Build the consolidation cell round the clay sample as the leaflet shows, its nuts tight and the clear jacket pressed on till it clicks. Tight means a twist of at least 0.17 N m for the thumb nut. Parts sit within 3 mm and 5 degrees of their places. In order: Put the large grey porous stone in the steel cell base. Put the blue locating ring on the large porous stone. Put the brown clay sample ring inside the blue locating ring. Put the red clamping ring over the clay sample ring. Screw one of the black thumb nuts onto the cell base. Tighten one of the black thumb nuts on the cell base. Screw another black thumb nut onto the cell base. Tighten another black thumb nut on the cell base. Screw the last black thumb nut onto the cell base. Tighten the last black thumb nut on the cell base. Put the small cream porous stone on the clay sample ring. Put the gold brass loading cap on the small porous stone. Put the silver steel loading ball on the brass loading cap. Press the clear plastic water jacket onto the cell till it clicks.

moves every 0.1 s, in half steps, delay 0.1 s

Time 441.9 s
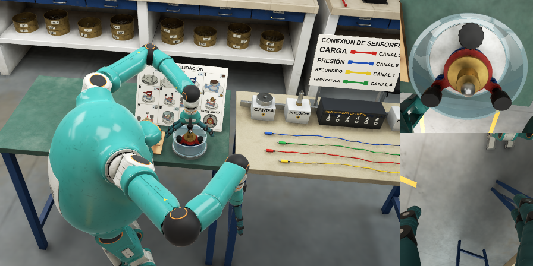C541 R539771460500600500457500590126t500425646i512574647m488574647e500703397 L503794582499600501600501501126t500601627i512399630m488399630e456726638

hold
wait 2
L500494500
L500488500
L499476498
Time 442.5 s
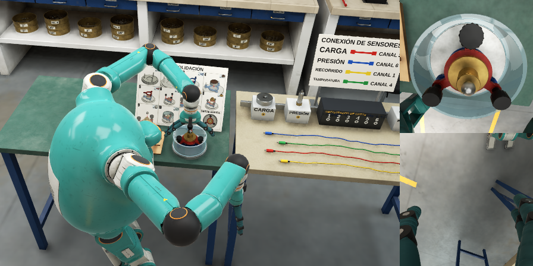C541 R539771460500600500457500590126t500425646i512574647m488574647e500703397 L503794582499600501600501501126t500602626i512397629m488398629e456726638

L499468498
L501458497
L499448498
L500436500
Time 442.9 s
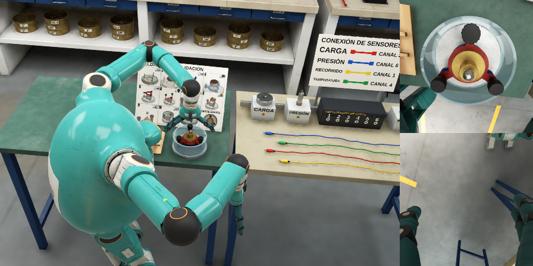C541 R539771460500600500457500590126t500425646i512574647m488574647e500703397 L503786581499600501600501501126t500602626i512397629m488398629e456722638

L499428503
L495426503
L492426506
L485426510
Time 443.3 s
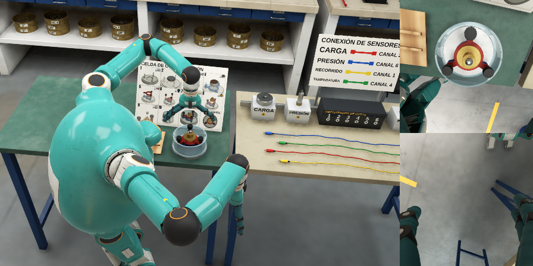C541 R539771460500600500457500590126t500425646i512574647m488574647e500703397 L502770582499600501600501501126t500602626i512397629m488398629e454715638

L480428514
L479438515
L481448515e475468505
L483460514
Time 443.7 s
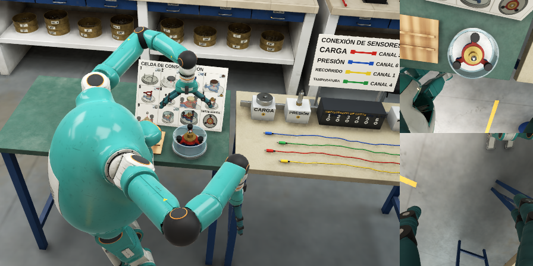C541 R539771460500600500457500590126t500425646i512574647m488574647e500703397 L498755585499600501600501501126t500602626i512397629m488398629e449707639

L486468512
L491478508
L495486506
hold
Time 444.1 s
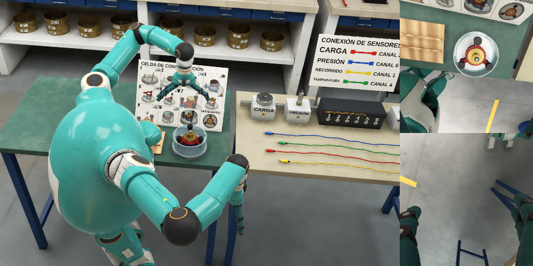C541 R539771460500600500457500590126t500425646i512574647m488574647e500703397 L495749587499600501600501501126t500602626i512397629m488398629e445703640

hold
hold
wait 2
L503500501
hold
